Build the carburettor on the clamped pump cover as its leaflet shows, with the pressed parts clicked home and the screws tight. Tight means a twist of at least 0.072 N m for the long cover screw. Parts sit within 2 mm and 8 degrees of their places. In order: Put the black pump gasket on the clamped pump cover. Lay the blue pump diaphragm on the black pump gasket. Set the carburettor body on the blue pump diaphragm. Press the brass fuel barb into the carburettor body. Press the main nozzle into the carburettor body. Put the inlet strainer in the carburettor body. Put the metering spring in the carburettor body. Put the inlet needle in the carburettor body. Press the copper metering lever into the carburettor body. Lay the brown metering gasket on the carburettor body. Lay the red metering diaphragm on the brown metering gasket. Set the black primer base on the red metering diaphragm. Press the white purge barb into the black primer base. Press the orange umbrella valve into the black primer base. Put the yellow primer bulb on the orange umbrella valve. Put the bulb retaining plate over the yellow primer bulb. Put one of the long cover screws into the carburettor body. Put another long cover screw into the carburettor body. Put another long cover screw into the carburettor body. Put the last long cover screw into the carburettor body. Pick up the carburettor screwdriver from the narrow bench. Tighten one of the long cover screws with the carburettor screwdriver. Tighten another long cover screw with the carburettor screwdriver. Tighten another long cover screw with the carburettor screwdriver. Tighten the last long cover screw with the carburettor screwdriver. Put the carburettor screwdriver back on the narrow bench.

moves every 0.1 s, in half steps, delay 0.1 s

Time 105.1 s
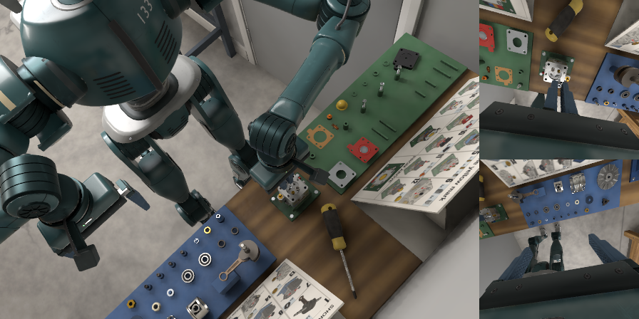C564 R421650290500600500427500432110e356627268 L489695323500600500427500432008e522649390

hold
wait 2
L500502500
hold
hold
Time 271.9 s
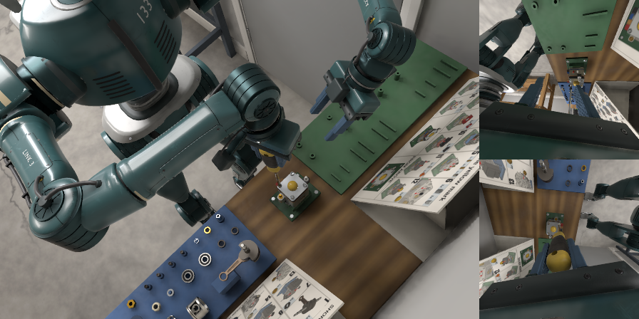C564 R485665325499600500423499564033e421618287 L509684350445581479536500407060e529650435

R502504498500606500500e494482501
R500504498500606500500
R500506498500606500500
R500506498498606500500
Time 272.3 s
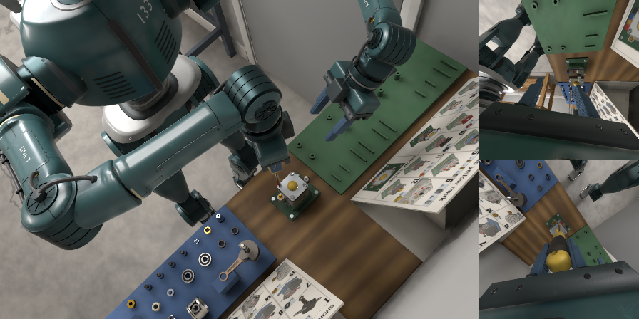C564 R486665324500600501479499598033e420615288 L509684350445581479536500407060e529650435

R500506498500606500500
R500506498500606500500
R500506498500608500500
R500506498500608500500
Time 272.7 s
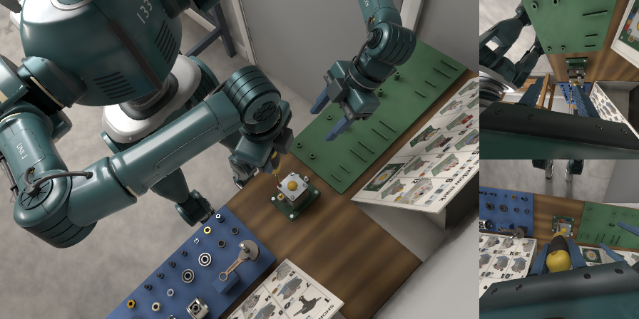C564 R485665324500600501552500585033e419612288 L509684350445581479536500407060e529650435

R500506500498606500500
R498506500498606500500
R498506500500606498500
R498506500500606498500
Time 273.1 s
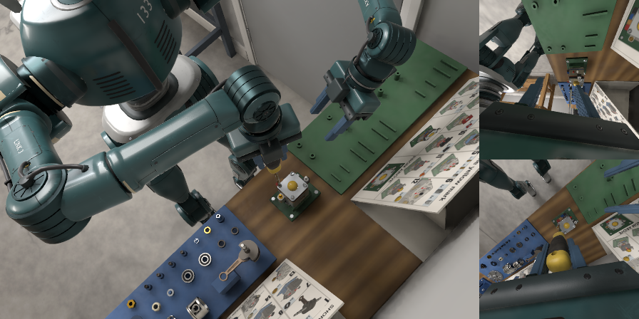C564 R485665324500600500599500516033e419608289 L509684350445581479536500407060e529650435

R498506502500606500500
R500506502500606500500
R500506502500600500500
R500506500500564500500
